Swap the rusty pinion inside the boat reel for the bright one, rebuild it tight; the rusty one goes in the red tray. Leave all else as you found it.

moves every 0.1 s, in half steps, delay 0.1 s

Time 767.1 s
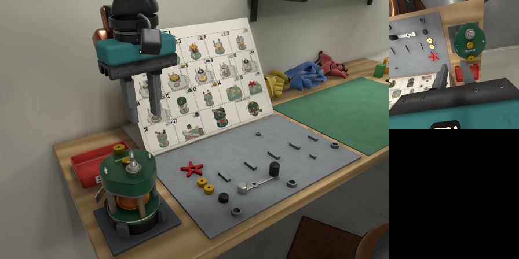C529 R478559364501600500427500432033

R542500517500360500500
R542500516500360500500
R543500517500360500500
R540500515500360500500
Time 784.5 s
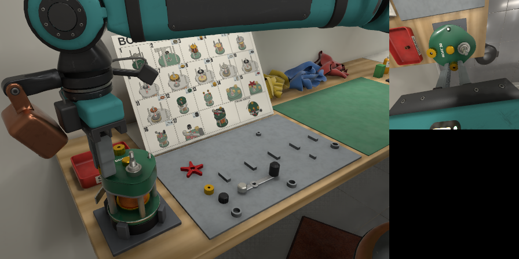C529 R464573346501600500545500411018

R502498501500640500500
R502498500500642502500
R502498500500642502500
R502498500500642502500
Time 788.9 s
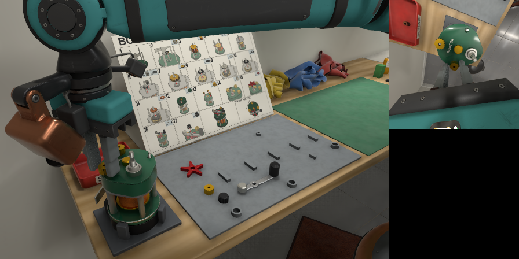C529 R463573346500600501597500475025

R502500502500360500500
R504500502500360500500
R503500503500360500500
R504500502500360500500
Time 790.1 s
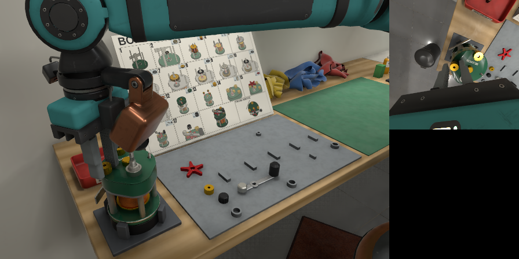C529 R463573346499600500539500592025

hold
hold
R503500501500508500495
R503500501500546500500
R503500501500588500500
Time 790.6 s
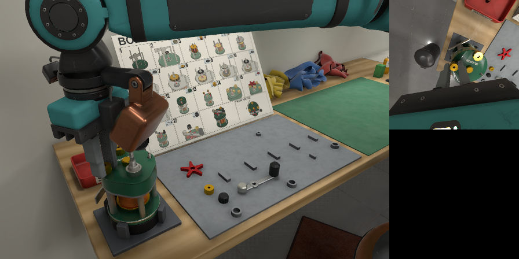C529 R463573346499600500539500592019

R503500501500620500500
R504500502500634500500
R504500501500638500500
R503500502500640500500
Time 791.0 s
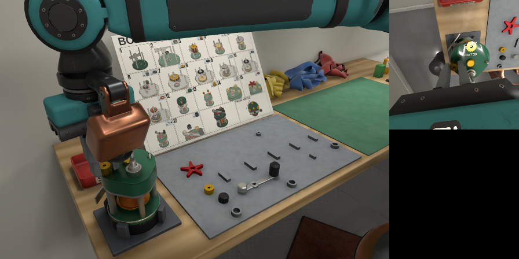C529 R463573346499600501583500556019

R504500502500640500500
R504500501500642502500
R502500500500642502500
R502498502500642502500
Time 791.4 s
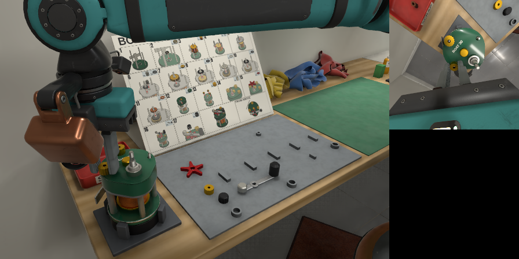C529 R464573346500600501598500480019

R503498501500640500500
R503498501500640500500
R503498500499640501500
R503498499499640502500
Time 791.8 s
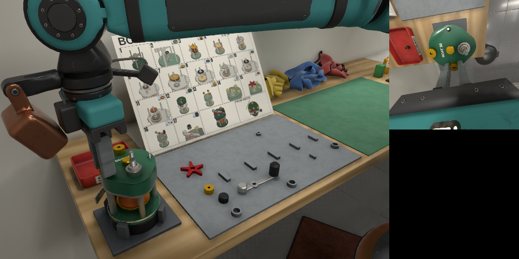C529 R464573346501600501545500411019

R504498500499640502500
R504498501500642500500
R504498502500642500500
R504500501500642500500
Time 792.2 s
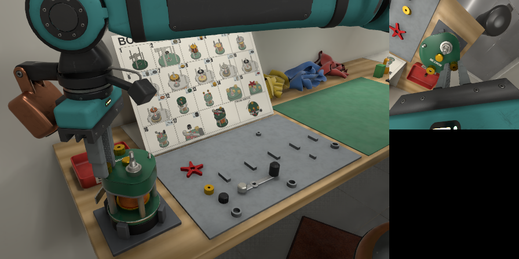C529 R464573345500600500467500405019

R503500501500640500500
R503498500500640500500
R503498500500640500500
R504498500500640500500
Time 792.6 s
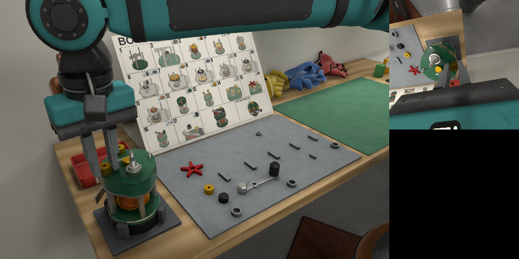C529 R463573345500600500410500457019

R502498501500642500500
R502498500500642500500
R502498500500642500500
R502498499500634500500
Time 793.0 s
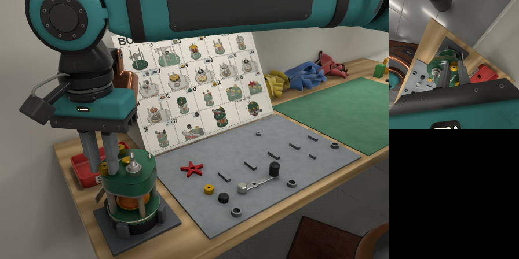C529 R463573345500600500403500526019

R502498499500596500500
hold
R503498500499520501500
hold
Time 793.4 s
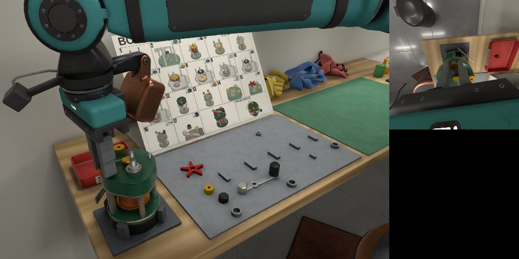C529 R463573346500600500436500577019

hold
hold
R503498500500498500514
R503498500498498499507
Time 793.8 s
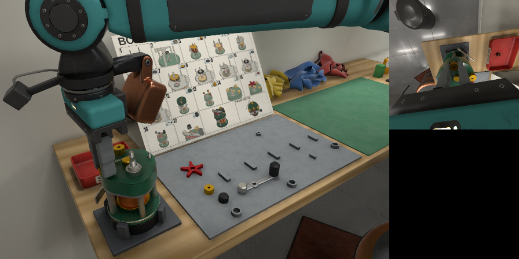C529 R463573346499600500437500578019

hold
hold
R502500501500476500500
R503500503500434500500
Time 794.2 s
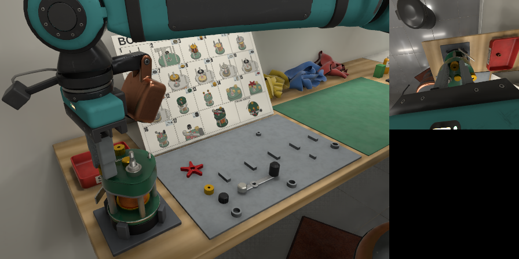C529 R463573345500600499437500578026

R503500503500394500500
R503500503500372500500
R501500502500362500500
R501500502500360500500
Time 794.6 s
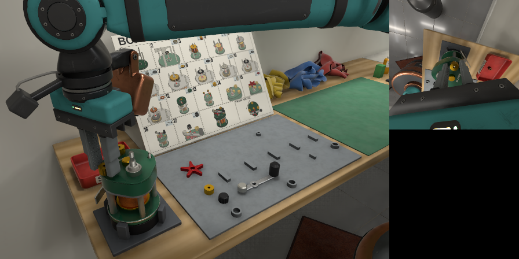C529 R463573345501600500405501531026

R502500502500358502500
R504500502500360502500
R504500501500360502500
R502500501500360500500
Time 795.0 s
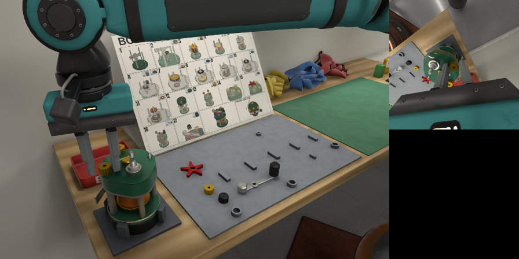C529 R463573345501600500407501462026

R502500501500358500500
R501500501500358500500
R503500501500360500500
R503500501500360500500
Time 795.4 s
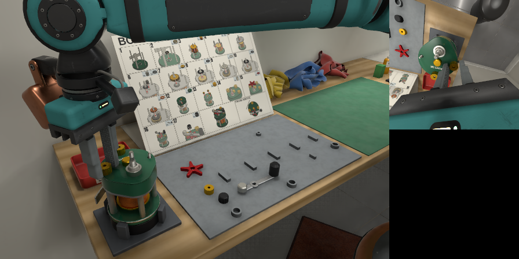C529 R464573345501600501462501407026

R502500502498360500500
R504500502498360500500
R503500503498360500500
R504502502500358500500
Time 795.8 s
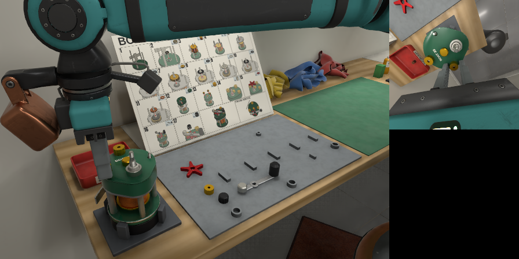C529 R464573346500600501540500408026

R502502501500358500500
R501502501500358500500
R501500502500360500500
R503500501500360500500
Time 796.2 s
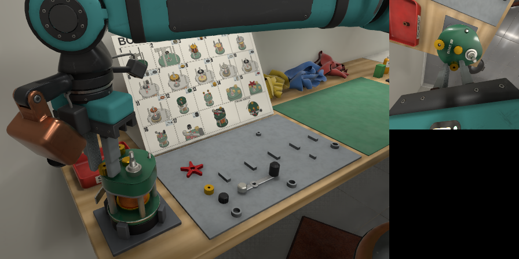C529 R464573346500600501594500465026

R502500502500360500500
R504500500500360500500
R502500500500360500500
R503500504500360500500
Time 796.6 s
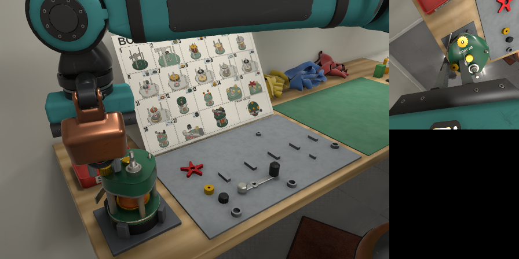C529 R463573346499600500590500543026

R502500504500382500500
R503500503500424500500
hold
hold
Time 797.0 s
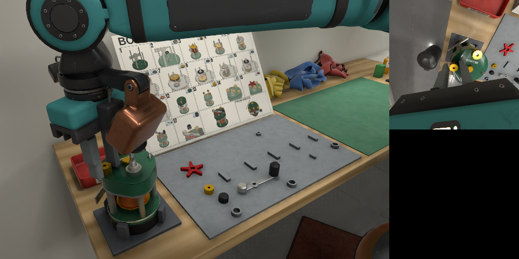C529 R463573346499600500541501591026

hold
hold
R503498501500500500489
hold
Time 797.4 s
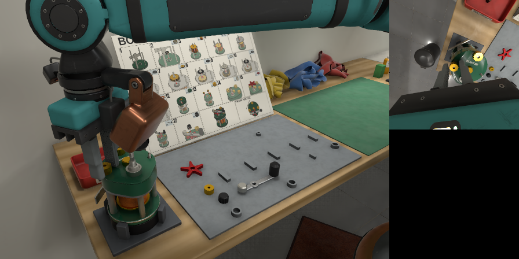C529 R463573346499600500539500592026

hold
hold
R503500503500508500500
R503500503500546500495
R503500501500588500500
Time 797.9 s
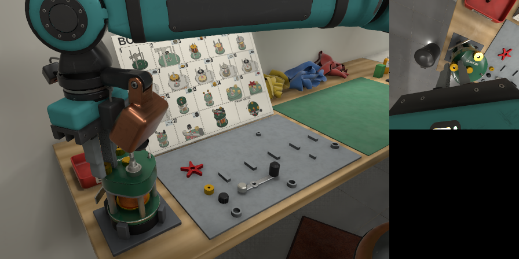C529 R463573346499600500541500591019

R503498501500620500500
R503498501500634500500
R501498501500640500500
R503498502500640500500
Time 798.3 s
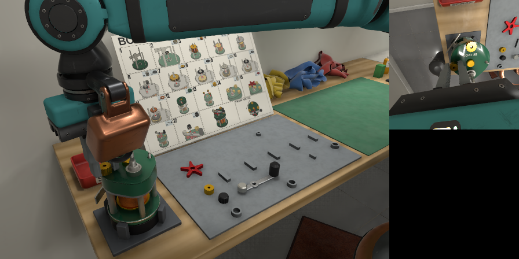C529 R463573346500600500583500556019

R502498501500640500500
R502498500500640500500
R502498500500642500500
R502498502500642502500
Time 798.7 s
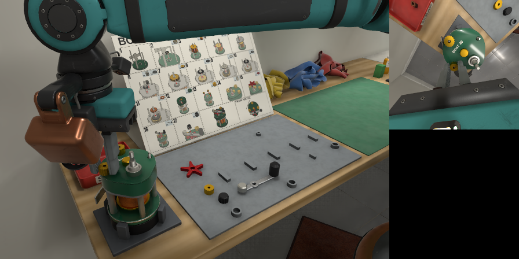C529 R464573346501600501596500470019

R503498501501642502500
R500498500501640502500
R500498500501640501500
R500498500500640500500
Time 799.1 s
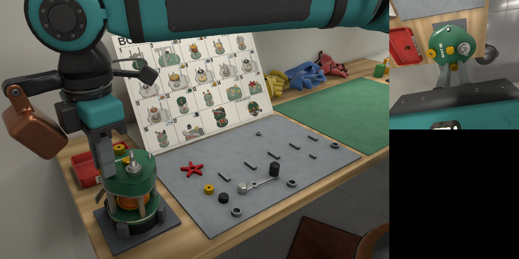C529 R464573346501600500554500416019

R502498501499640502500
R502498500500642502500
R502498502500642502500
R502500501500642502500
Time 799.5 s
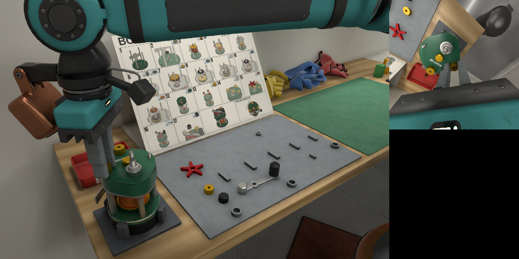C529 R464573345501600500477500403019

R501498502500640500500
R501498502500640500500
R501498501500640500500
R502498501500640500500
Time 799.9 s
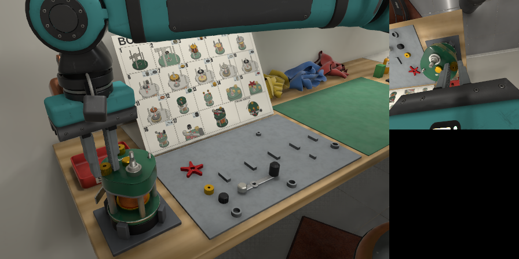C529 R463573345500600499409500457019

R502498501500640500500
R502498500500642500500
R502496502500642500500
R502496501500634500500
